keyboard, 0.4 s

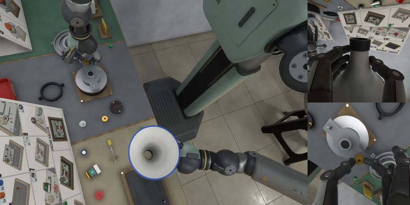R -117 660 396, 0 100 0, -96 0 29, 15, tips 0 -16 145, 23 78 145, 0 17 146, -23 78 145. L 110 592 57, -99 12 10, -10 -3 -99, 38, tips 0 29 145, 23 -25 146, 0 -26 146, -23 -33 146. Base. Camera 766, 19 92 35, 98 -20 0

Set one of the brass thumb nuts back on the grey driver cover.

R> d2 f9 w1 x15 L> x14
